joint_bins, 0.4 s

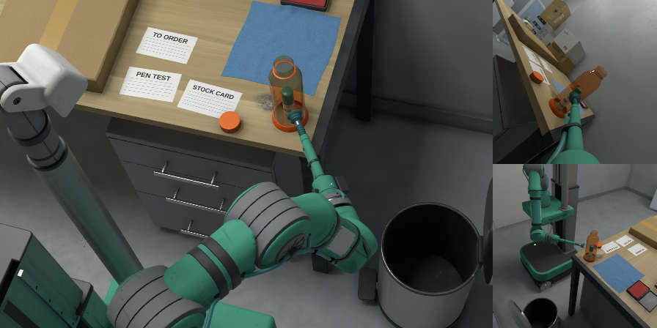R joints -58 16 67 78 82 99 -71, 106 609 831, -57 82 0, 43 30 85, 0. Torso joints 455. Camera 426 -211 2265, -23 42 -88, 95 29 -11

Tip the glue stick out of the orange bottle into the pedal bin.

121 131 126 125 136 124 131 0 128
